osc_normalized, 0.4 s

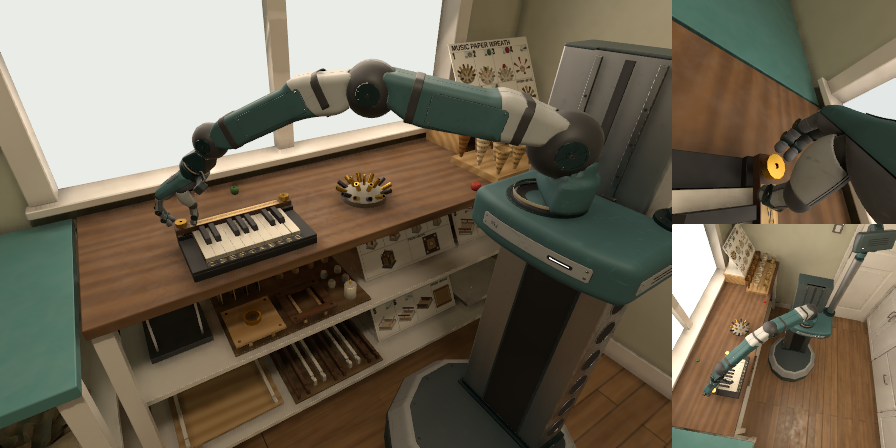R 633 -532 72, -7 -10 -99, 82 -57 0, 42, tips 15 18 124, 24 75 125, 6 75 126. Base. Camera 715 357 574, -42 -73 -54, -87 50 0

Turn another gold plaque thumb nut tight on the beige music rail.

[-0.001, 0.007, 0.000, -0.214, 0.115, 0.313, 0.38, 0.000, 0.057, 0.000, 0.000, -0.049, 0.000, 0.000, -0.059, 0.000, 0.000, 0.000, 0.000]
